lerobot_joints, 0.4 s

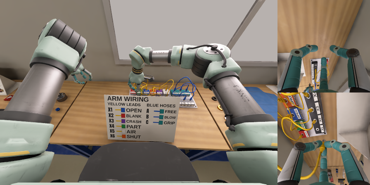R joints 100 8 -105 78 -105 86 85, 560 17 208, 8 10 -99, -74 67 1, 7, tips 0 -13 144, 8 5 143, -10 6 143. L joints 112 -4 126 68 47 79 -44, 631 372 237, 21 -10 -97, 82 56 12, 38, tips 0 27 146, 23 -13 147, -24 -13 147. Torso joints 457. Base. Head 0 46. Camera 108 -7 644, 69 0 -72, 0 -100 -1
{"right_j1.pos": 100.2, "right_j2.pos": 8.4, "right_j3.pos": -104.7, "right_j4.pos": 78.0, "right_j5.pos": -104.9, "right_j6.pos": 86.4, "right_j7.pos": 84.9, "right_grip.pos": 5, "right_thumb_x.pos": 0.0, "right_thumb_y.pos": -13.3, "right_thumb_z.pos": 143.6, "right_index_x.pos": 8.0, "right_index_y.pos": 5.3, "right_index_z.pos": 142.7, "right_middle_x.pos": -9.8, "right_middle_y.pos": 6.0, "right_middle_z.pos": 142.8, "left_j1.pos": 111.6, "left_j2.pos": -4.2, "left_j3.pos": 126.3, "left_j4.pos": 68.3, "left_j5.pos": 47.1, "left_j6.pos": 78.8, "left_j7.pos": -44.5, "left_grip.pos": 27, "left_thumb_x.pos": 0.0, "left_thumb_y.pos": 27.5, "left_thumb_z.pos": 146.2, "left_index_x.pos": 23.3, "left_index_y.pos": -13.4, "left_index_z.pos": 146.6, "left_middle_x.pos": -23.8, "left_middle_y.pos": -13.4, "left_middle_z.pos": 146.9, "t1.pos": 456.9, "forward.pos": 0.0, "left.pos": 0.0, "turn_left.pos": 0.0, "pan.pos": 0.1, "tilt.pos": 45.8}

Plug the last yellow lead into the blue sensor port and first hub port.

{"right_j1.pos": 100.2, "right_j2.pos": 7.6, "right_j3.pos": -104.7, "right_j4.pos": 77.6, "right_j5.pos": -104.9, "right_j6.pos": 86.6, "right_j7.pos": 85.0, "right_grip.pos": 15, "right_thumb_x.pos": 0.0, "right_thumb_y.pos": 11.6, "right_thumb_z.pos": 127.6, "right_index_x.pos": -20.5, "right_index_y.pos": -11.3, "right_index_z.pos": 117.6, "right_middle_x.pos": 18.9, "right_middle_y.pos": -11.6, "right_middle_z.pos": 117.7, "left_j1.pos": 111.4, "left_j2.pos": -3.4, "left_j3.pos": 126.3, "left_j4.pos": 68.0, "left_j5.pos": 47.0, "left_j6.pos": 78.9, "left_j7.pos": -44.8, "left_grip.pos": 27, "left_thumb_x.pos": 0.0, "left_thumb_y.pos": 27.5, "left_thumb_z.pos": 146.2, "left_index_x.pos": 23.4, "left_index_y.pos": -13.4, "left_index_z.pos": 146.6, "left_middle_x.pos": -23.8, "left_middle_y.pos": -13.3, "left_middle_z.pos": 146.9, "t1.pos": 456.9, "forward.pos": 0.1, "left.pos": 0.1, "turn_left.pos": 0.1, "pan.pos": 0.1, "tilt.pos": 45.9}
